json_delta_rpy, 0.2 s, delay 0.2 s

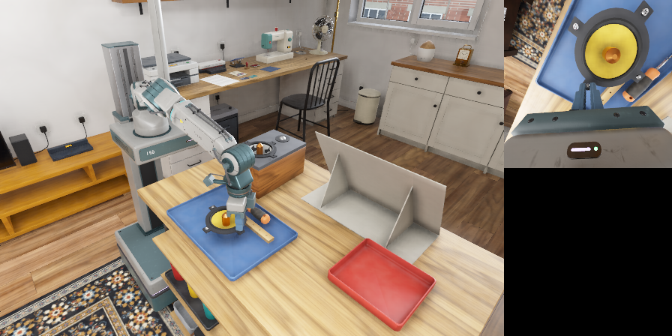R 758 -36 86, 0 0 -100, -65 76 0, 8. Base. Camera 1314 -454 718, -65 54 -53, 64 77 0

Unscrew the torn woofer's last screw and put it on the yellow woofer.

{"arm": {"position": {"x": -0.3, "y": -0.8, "z": -3.9}, "grip": 0.05}}
